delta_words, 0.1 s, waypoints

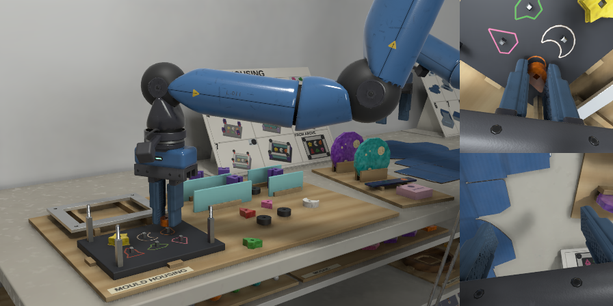R 444 204 1402, 0 100 0, -77 0 -63, 94. L -106 296 846, 0 100 0, -91 0 40, 21. Base. Camera 345, 0 21 98, 100 -1 0

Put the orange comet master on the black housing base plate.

R right 0 L down 4 tipaway 0 close 21 B501500500
